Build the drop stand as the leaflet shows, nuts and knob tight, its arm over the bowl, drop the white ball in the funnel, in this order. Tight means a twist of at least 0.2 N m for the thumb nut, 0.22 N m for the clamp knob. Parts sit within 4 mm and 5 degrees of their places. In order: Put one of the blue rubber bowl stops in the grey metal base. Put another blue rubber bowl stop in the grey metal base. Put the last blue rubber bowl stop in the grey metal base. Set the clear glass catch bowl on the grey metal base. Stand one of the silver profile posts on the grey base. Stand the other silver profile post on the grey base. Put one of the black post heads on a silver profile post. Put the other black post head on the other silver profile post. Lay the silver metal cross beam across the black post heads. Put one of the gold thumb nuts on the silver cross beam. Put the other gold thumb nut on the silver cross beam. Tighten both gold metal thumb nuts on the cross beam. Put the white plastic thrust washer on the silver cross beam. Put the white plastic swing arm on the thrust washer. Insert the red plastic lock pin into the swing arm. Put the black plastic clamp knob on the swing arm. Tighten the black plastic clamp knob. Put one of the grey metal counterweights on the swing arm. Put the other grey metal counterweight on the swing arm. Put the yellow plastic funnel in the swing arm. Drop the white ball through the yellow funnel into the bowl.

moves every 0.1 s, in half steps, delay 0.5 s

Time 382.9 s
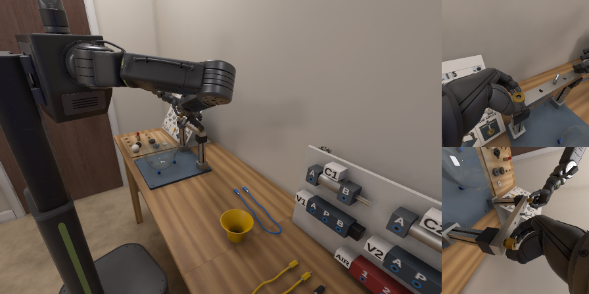C526 R478590489555577534447500585019t513525603i520557605m505556604r491534554l482533549e495524394 L447590539524576440407500463020t513476605i520444605m506443605r492466555l482467550e345531549

R498498502500542498500 L503498497500542500500
R498496502500542498500i499481493r500501498l500501498 L503498497500542500500t501464481m500515494r500500498l500500498
R498496502500542498500 L503498495500542500500
R498496500500542500500 L503498495500542500500t499464481r500499498l500500498
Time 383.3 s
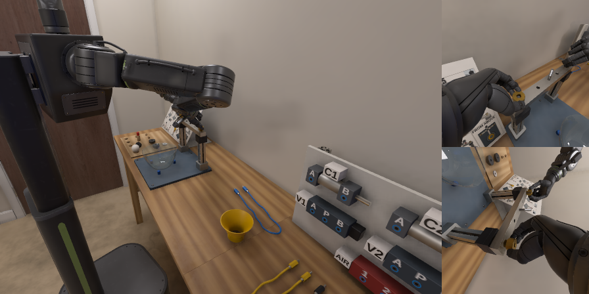C526 R478590489559577525461500592018t511525604i519556605m505556604r492534552l483533547e495527397 L447590539514577437403500478018t514474604i520444605m505444604r492466552l482466547e349535548

R489498504500538502500t510534482i497483494m500487495r500501498l500501499e493486570 L502498492500540500500
R491498502500536500500e491416607 L502498492500536502500
R496496499498526498500e494400595 L499496494502526502500
R501494496 Lt497463480m500512495r499499499l500499500
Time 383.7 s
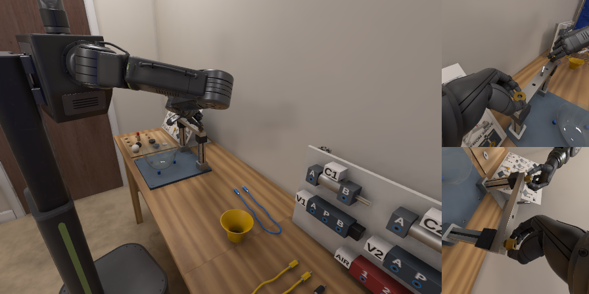C526 R477590489563577509486500599016t509525604i520554605m505553603r492534549l482533545e495530404 L447590539498577436400500503017t517475604i520445605m504446604r492466550l482466545e357538546

Rt513535481i499485494r500501500
hold
Rt513534482m499488494
Rt512533484i496485495 Lt495463480
